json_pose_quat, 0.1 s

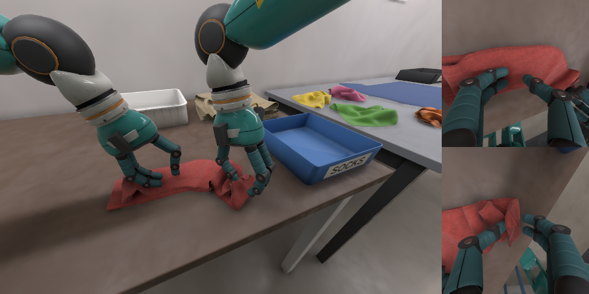R 397 -8 33, -15 -22 -97, -50 -83 26, 25, tips 0 -22 145, 12 20 147, -12 20 147. L 404 163 25, 13 -31 -94, 37 -87 34, 24, tips 0 21 145, 12 -20 147, -12 -20 146. Base. Head 8 35. Camera 195 12 257, 81 11 -57, 14 -99 0
{"right": {"position": [0.397, -0.008, 0.033], "rotation": [0.125, 0.954, -0.268, -0.041], "gripper": 0.025, "thumb": [0.000, -0.022, 0.145], "index": [0.012, 0.020, 0.147], "middle": [-0.012, 0.020, 0.147]}, "left": {"position": [0.404, 0.163, 0.025], "rotation": [0.168, 0.965, 0.197, 0.034], "gripper": 0.024, "thumb": [0.000, 0.021, 0.145], "index": [0.012, -0.020, 0.147], "middle": [-0.012, -0.020, 0.146]}, "base": [0.000, 0.000, 0.000], "head": [0.139, 0.611]}

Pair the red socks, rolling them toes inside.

{"right": {"position": [0.397, -0.008, 0.031], "rotation": [0.066, 0.961, -0.269, -0.024], "gripper": 0.027, "index": [0.012, 0.021, 0.147], "middle": [-0.012, 0.022, 0.147]}, "left": {"position": [0.405, 0.163, 0.025], "gripper": 0.025, "index": [0.012, -0.022, 0.147], "middle": [-0.012, -0.022, 0.147]}}
